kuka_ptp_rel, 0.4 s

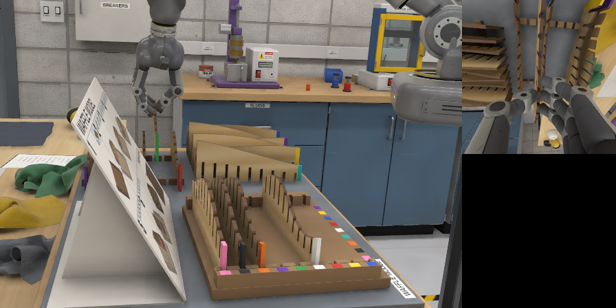R joints 4 47 26 80 -56 64 -5, 738 86 180, 17 -18 -97, 92 39 9, 0, tips 0 -13 175, 30 10 177, 0 10 178, -30 10 177. Torso joints 863. Base. Camera 275 1353 428, 19 -94 -27, -98 -21 5

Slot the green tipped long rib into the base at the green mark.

PTP_REL {A1 0.17, A2 -0.68, A3 0.29, A4 -0.23, A5 0.08, A6 1.00, A7 -0.78}
